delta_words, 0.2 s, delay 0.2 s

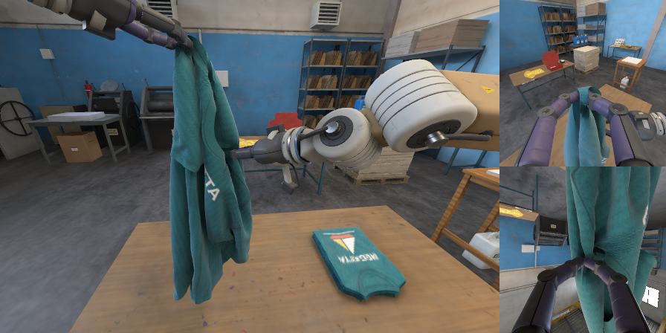R -23 143 402, -64 31 70, -74 0 -67, 0, tips 0 -6 147, 0 8 148. L -119 -64 387, 59 24 77, 80 0 -61, 0, tips 0 6 147, 0 -9 148. Base. Head -13 24. Camera 804, 0 41 91, 100 0 0

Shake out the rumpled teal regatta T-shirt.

R right 0t500527483i500462474 L right 0t500472483i500538474 E500500
